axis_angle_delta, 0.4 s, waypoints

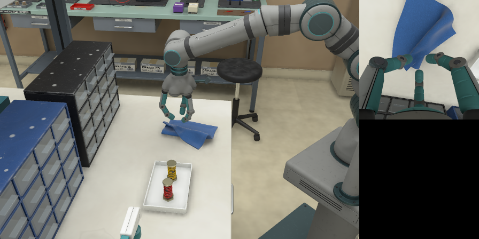R 538 357 91, 0 0 -100, -50 87 0, 36, tips 0 -28 179, 24 14 179, -24 14 179. Camera -307 1006 818, 65 -50 -57, -61 -79 -1

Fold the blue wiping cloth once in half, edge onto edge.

position: -6.0 -0.4 0.2; rotation: -0.01 0.00 -1.00 27.5; gripper: 3.6; thumb: 0.0 0.0 0.0; index: 0.0 0.0 0.0; middle: 0.0 0.0 0.0
